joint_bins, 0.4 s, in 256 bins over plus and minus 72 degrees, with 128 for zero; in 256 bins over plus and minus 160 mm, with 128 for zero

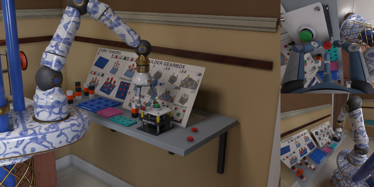R joints -23 23 -41 115 20 49 171, 454 -81 121, 1 0 -100, -94 34 -1, 37, tips 0 -26 146, 23 13 146, -24 13 146. Torso joints 498. Base. Camera -137 -1352 583, 40 87 -28, 91 -41 0

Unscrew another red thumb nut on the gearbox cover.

122 133 120 129 136 127 122 43 128 133 128 124 126 128 131 126 128 128 128 128 128
